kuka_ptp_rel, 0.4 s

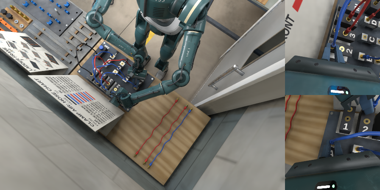R joints 77 -5 -110 88 36 -65 89, 448 152 75, 57 25 -78, 41 -91 0, 13. L joints 71 27 -88 61 114 -55 -66, 577 73 79, 5 -62 -79, -100 -7 0, 14. Torso joints 489. Base. Camera 640 366 1208, -15 -12 -98, -62 79 0

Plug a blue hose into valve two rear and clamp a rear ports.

R: PTP_REL {A1 -1.00, A2 -0.38, A3 -0.48, A4 -1.21, A5 -0.79, A6 0.66, A7 0.04}
R: GRIP(0.0)
L: PTP_REL {A1 -0.02, A2 -0.05, A3 0.03, A4 -0.14, A5 0.05, A6 -0.05, A7 -0.10}
L: GRIP(0.2)
